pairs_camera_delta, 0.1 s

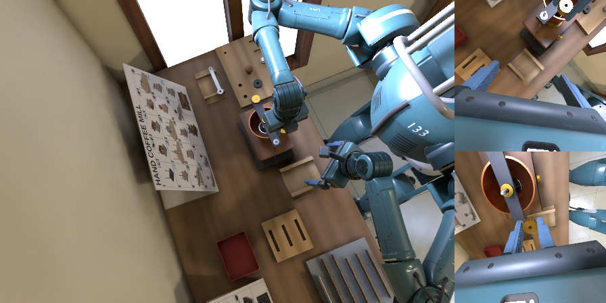R 162 -66 1072, 9 30 95, 93 -37 3, 26. L 257 35 1023, -34 1 94, 55 -81 21, 110. Base. Camera 1241, -9 -30 -95

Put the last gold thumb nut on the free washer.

R: position x=-14 y=+16 z=-3 rotation rx=-0.2 ry=-0.1 rz=+0.0 grip=-6 | base forward=+0 left=+0 turn_left=+0.0
